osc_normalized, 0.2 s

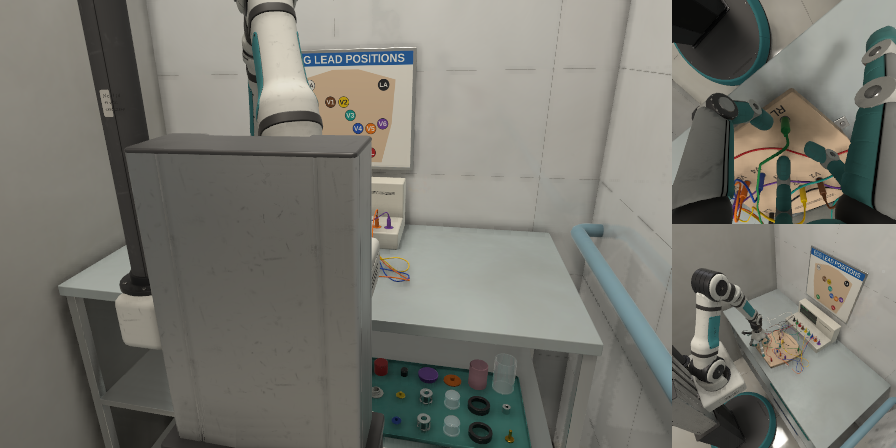R 397 192 73, 0 0 -100, 100 -1 0, 50, tips 0 -33 134, 112 -37 129, 19 27 134, -20 26 134, -113 -37 129. Base. Camera -580 -215 570, 91 23 -35, 23 -97 -3

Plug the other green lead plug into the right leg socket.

[0.006, 0.042, 0.215, 0.000, 0.000, 0.000, 0.37, 0.000, 0.000, 0.000, 0.000, 0.000, 0.000, 0.000, 0.000, 0.000, 0.000, 0.000, 0.000, 0.000, 0.000, 0.000, 0.000, 0.000, 0.000]
